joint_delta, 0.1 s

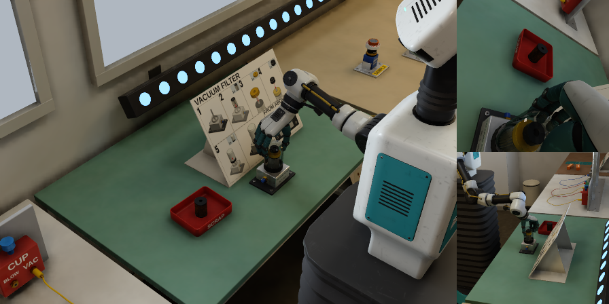R joints 31 24 68 57 -92 -75, 509 -321 116, 0 0 -100, 33 94 0, 51, tips 15 15 124, 21 81 125, 4 80 126, -13 75 122, -27 77 109. Torso joints 453. Base. Camera -227 793 1161, 50 -60 -62, -77 -64 0

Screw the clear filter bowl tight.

R477505534500529557484t502528494i500484498m500491498r500500500l500500500
